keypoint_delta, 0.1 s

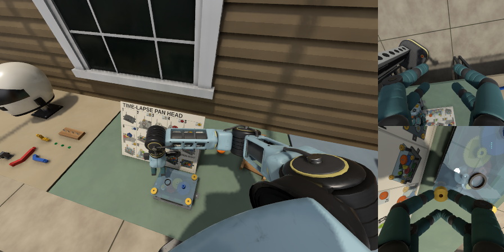R -135 588 269, -11 99 -3, 12 -1 -99, 18, tips 19 -17 130, 19 17 131, -19 6 127, -19 -6 127. L -500 305 -155, 0 100 0, -91 0 42, 40, tips 19 28 131, 19 -28 131, -19 -28 131, -19 27 131. Base. Head -30 48. Camera 677, 0 74 67, 100 0 0

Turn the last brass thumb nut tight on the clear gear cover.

R498500501518499501488500536t500511496i500481492m500493497r500507497 L500500499495501503503501499t500500500i500500500m500500500r500501500 B500500500
